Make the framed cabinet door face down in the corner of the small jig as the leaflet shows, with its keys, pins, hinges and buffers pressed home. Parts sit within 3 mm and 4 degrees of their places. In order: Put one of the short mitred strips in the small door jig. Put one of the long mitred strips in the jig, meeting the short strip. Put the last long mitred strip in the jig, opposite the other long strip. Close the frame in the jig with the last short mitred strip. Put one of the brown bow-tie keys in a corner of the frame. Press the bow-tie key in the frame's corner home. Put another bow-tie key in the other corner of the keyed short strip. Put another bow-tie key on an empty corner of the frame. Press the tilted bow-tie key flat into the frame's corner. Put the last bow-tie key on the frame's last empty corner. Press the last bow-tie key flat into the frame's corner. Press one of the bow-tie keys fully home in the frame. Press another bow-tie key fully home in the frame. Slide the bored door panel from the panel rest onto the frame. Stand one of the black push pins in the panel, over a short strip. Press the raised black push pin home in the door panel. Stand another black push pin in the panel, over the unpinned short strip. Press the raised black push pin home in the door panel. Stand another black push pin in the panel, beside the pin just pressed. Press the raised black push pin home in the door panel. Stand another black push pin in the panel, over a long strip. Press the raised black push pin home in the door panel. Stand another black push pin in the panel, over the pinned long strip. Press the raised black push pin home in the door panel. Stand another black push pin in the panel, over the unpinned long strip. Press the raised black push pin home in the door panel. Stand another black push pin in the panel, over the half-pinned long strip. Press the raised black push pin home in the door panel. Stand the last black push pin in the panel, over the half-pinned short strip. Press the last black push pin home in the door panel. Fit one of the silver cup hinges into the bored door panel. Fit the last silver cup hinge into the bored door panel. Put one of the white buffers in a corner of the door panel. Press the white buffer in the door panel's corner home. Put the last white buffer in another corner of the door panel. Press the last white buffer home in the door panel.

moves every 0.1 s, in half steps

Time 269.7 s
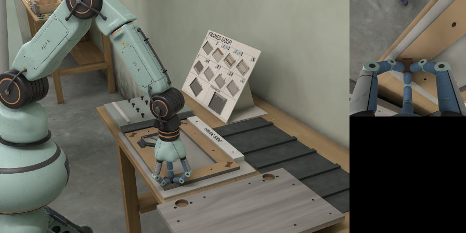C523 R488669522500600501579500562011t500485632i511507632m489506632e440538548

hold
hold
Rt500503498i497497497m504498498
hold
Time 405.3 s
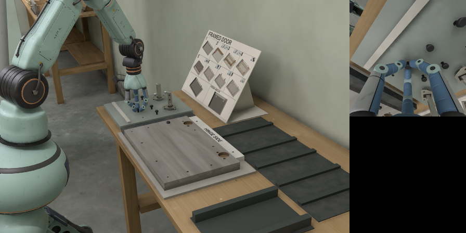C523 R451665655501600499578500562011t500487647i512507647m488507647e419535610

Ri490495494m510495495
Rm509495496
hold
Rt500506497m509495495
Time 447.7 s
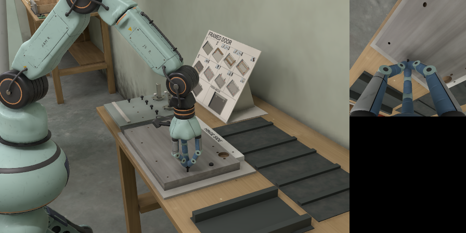C523 R499656528500600500578500562000t500493647i506503647m494503647e439536553

R500512500
R500512500
R500512500
R498512500
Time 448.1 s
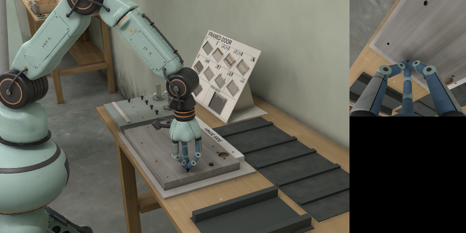C523 R499658528500600500578500563000t500493647i506503647m494503647e439537553

R500500500
hold
hold
hold
hold
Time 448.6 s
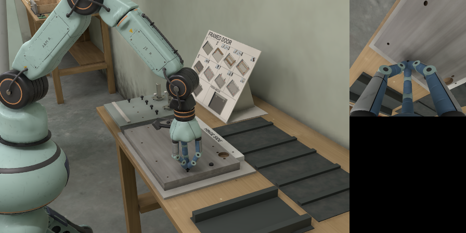C523 R499658528500600500578500562000t500493647i506503647m494503647e439537553

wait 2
R498504500
R498510500
R498514500
R500518500
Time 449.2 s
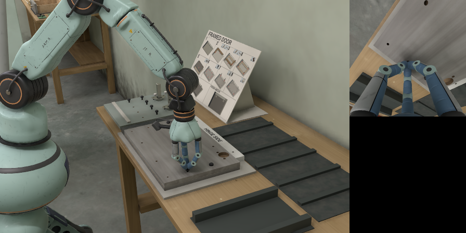C523 R499658528501600499578500563000t500493647i506503647m494503647e440537553

R500518500
hold
R498516500
R498516500
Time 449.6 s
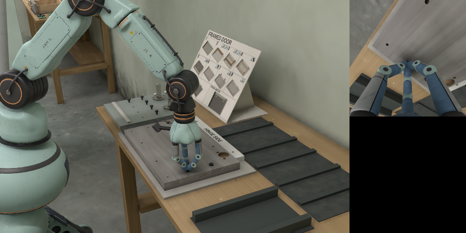C523 R499659528501600499578500563000t500493647i506503647m494503647e440537553

R498516500
R498516500
R498516500
R498518500
R498520500
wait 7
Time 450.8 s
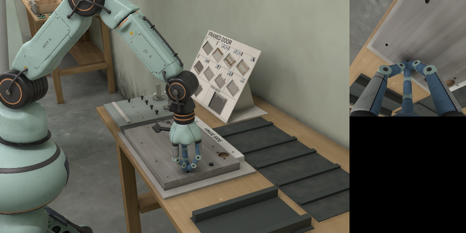C523 R499660528501600499578499563000t500493647i506503646m494503646e440538552

R500494500t500509495i489495494m511495494
R499484502t500503497i495498497m505498497
R498480507t500493499i505503499m495503499
R492478518t500487500i511506500m489506500
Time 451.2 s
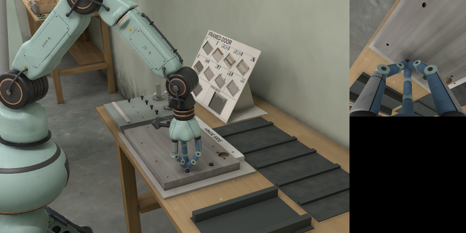C523 R499657530500600500578500562003t500490646i508504646m492504646e439536553

R486480541t500488500i511506500m489507500
R481484563i508505501m492505501
R475490574
R471496580
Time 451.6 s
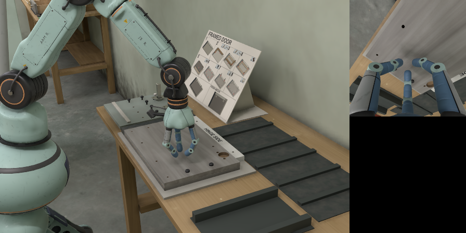C523 R494654543501600499578500562024t500480646i517510647m483510647e434531559

R472498575
R473498567
R475498564
R477500564
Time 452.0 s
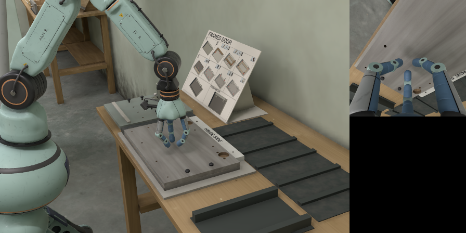C523 R488653558500600499578500562025t500479646i517510647m483510647e430527566

R479500563
R479500563
R476502562
R476502562
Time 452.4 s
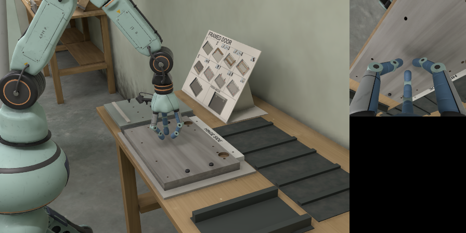C523 R484653571500600499578500562025t500479646i517510647m482510647e426525572

R474500562
R475498564
R475498564
R475500564
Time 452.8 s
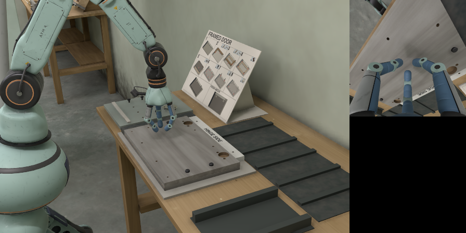C523 R478653586501600499578500562025t500479646i517510647m482510647e423524577

R472500563
R472500561
R474500560
R473500565
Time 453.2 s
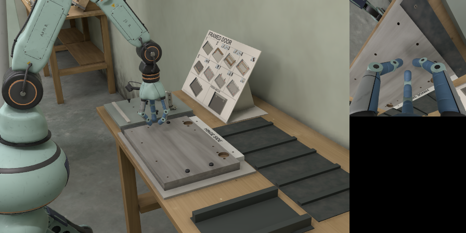C523 R472653600500600499578500562025t500479646i517510647m482510647e420523582

R473500565
R474498562
R474500562
R473502565
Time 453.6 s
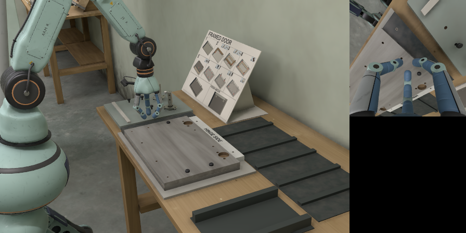C523 R467653612500600499578500562025t500479646i517510647m482510647e418523586

R474502562
R476500560
R474500562
R474500562
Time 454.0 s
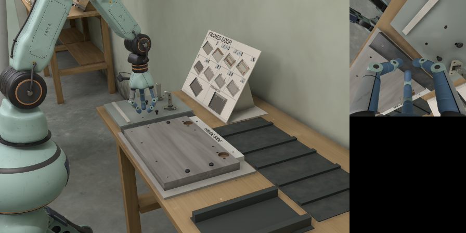C523 R460653628500600499578500562025t500479646i517510647m482510647e417524592

R472500563
R472500561
R472500563
R474498562
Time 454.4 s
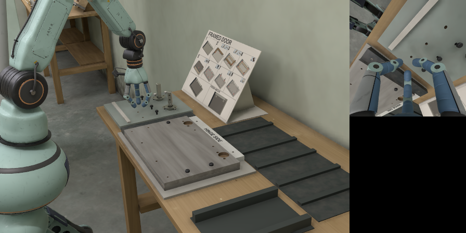C523 R454653641500600499578500562025t500479646i517510647m482510647e415526598

R474500562
R477500564
R476502568
R475500572
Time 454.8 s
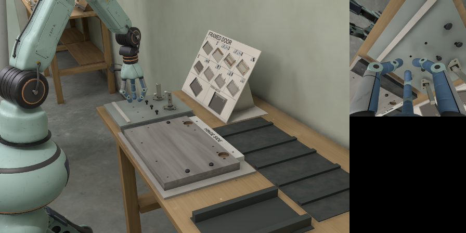C523 R449653656500600499578500562025t500479646i517510647m482510647e414528604

R473502579
R471506582
R471508582
R476510576
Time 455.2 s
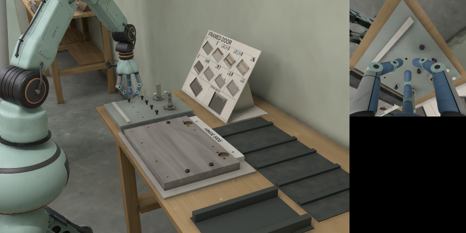C523 R442654674500600499578500562025t500479646i517510647m482510647e413534614

R481510563
R483512548
R489514530
R493518514
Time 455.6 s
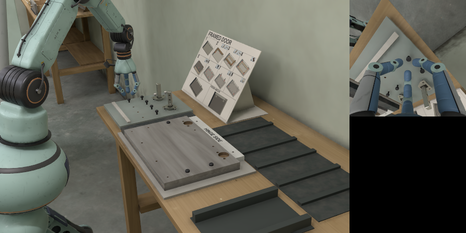C523 R439657683500600499578500562025t500479646i517510647m482510647e412539621

R497522505
R498526500
R500516500
hold
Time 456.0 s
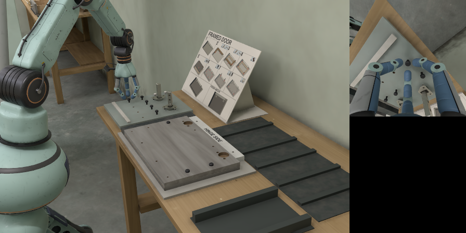C523 R439661683500600499578500562025t500479646i517510647m482510647e413541623

R500500498
hold
R500502500
R502506500
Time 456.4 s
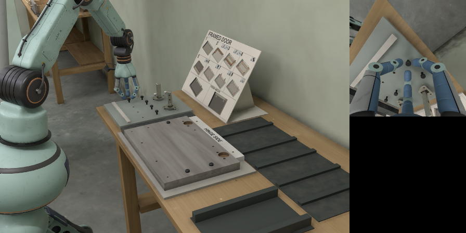C523 R439662683500600500578500562025t500479646i517510647m482510647e413541623

R502512500
R500516500
R500516502
hold
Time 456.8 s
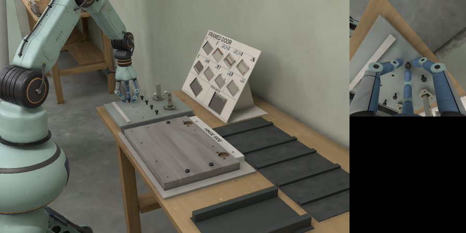C523 R439665683500600499578500562025t500479646i517510647m482510647e414543625

R500502500
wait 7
Rt500504500i496497500m504498500
hold
Rt500504501i495497500m505497500
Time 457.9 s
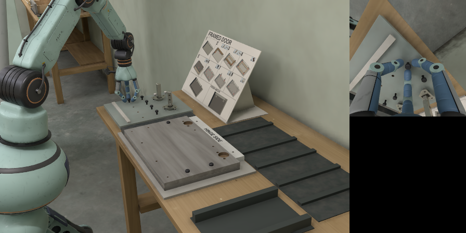C523 R439665683500600500578500562021t500481646i516509647m484509647e414543625

Rt500504501i495497500m505497500
Rt500505500i495497500m505497500
Rt500506500i495497500m505497500
Rt500503498i497499498m503498498
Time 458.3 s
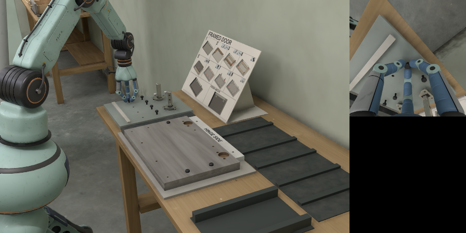C523 R439665683500600500578500562011t500486648i511506648m488507648e414543625

Rt500505497i493496495m507496495
Rt500508495i489494493m511493493
Ri490494494
hold
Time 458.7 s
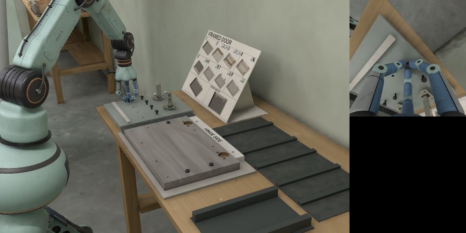C523 R439665683500600500578500562009t500487646i510506646m489506647e414543625

hold
hold
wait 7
R500492500
R500484500
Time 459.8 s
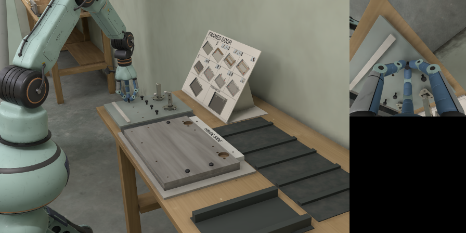C523 R439664683500600499578500562009t500487646i510506646m489506647e414542624

R502482500
R502484500
R500490500
hold
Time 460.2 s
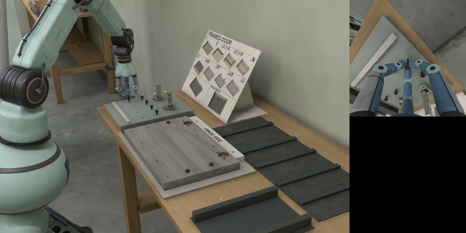C523 R439661683500600500578500562009t500487646i510506646m489506647e413541623

hold
hold
R502484500
R501468498
R501464496
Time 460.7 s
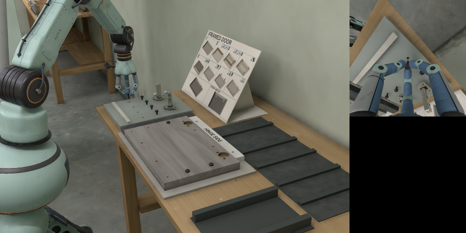C523 R439658683500600500578500562009t500487646i510506646m489506647e413539622

R502472491
R509480477
R513488462
R519490446
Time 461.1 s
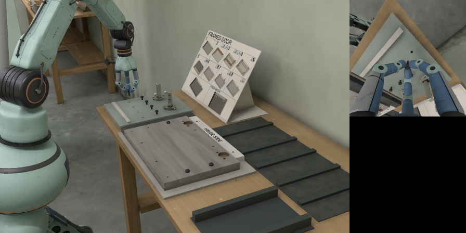C523 R441653679500600500578500562009t500487646i510506646m489506647e412535617

R523492434
R522494424
R523496418
R522496416
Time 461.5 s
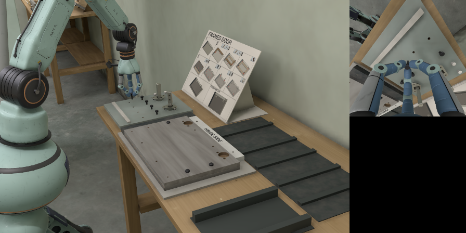C523 R446651662500600500578500563009t500487646i510506646m489506647e413529607

R522496416
R519496421
R519498427
R518500434
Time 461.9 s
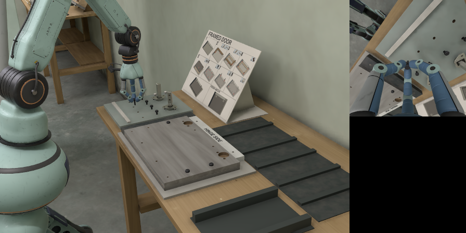C523 R450651644500600500578500563009t500487646i510506646m489506647e413525598

R518502434
R517502436
R514500434
R515500436
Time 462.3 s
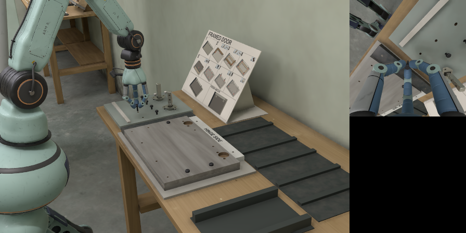C523 R454651630500600500578500563009t500487646i510506646m489506647e413522592

R517500436
R517500436
R514498434
R514498434
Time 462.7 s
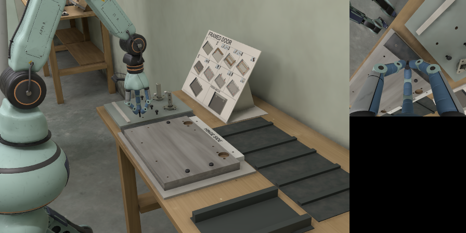C523 R458651616500600500578500563009t500487646i510506646m489506647e412520586

R512500435
R512502435
R512500435
R514500434
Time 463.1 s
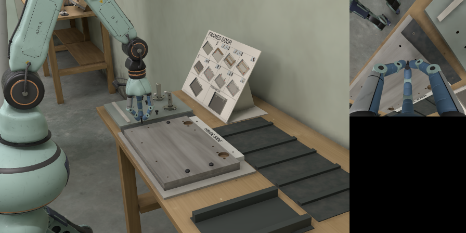C523 R461651601500600500578500563009t500487646i510506646m489506647e412519581

R515500436
R515498436
R513496437
R515498436
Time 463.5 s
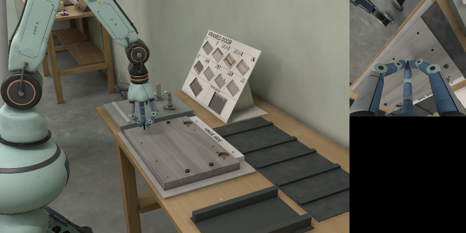C523 R464650587500600500578500562009t500487646i510506646m489506647e412518576

R517498436
R517500436
R515502436
R516502434t500507497i492494495
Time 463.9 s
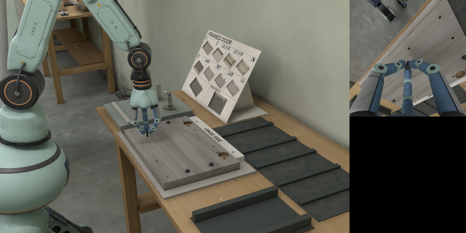C523 R467650573500600500578500563009t500487646i510506646m489506647e414519572

R517500430m511494493
R522500422
R523500420
R522502424
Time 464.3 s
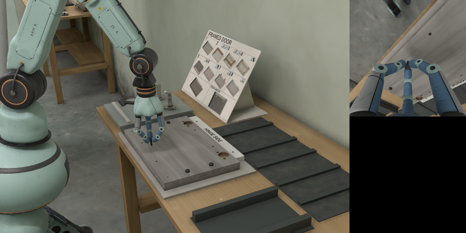C523 R472650557500600500578500563009t500487647i511505646m490506646e418520567

R518504434i490496496m509494495
R512504456
R506506476
R502514491
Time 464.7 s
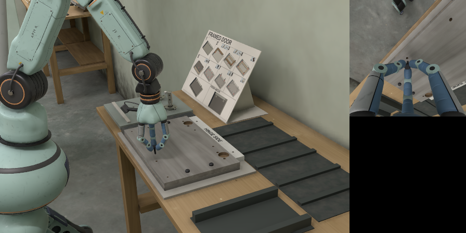C523 R475651546500600500578500563009t500487647i510506647m490506646e421522563

R501520498
R500516500
hold
hold
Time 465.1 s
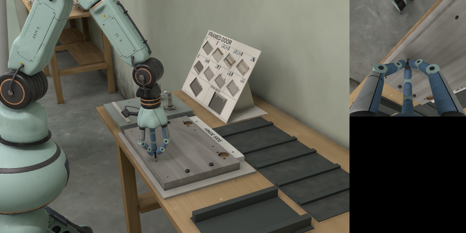C523 R475654546500600500578500562009t500487647i510506647m490506646e423523563

hold
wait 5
R502500500
R502502500500500502500i490495494
R502504500501500504500
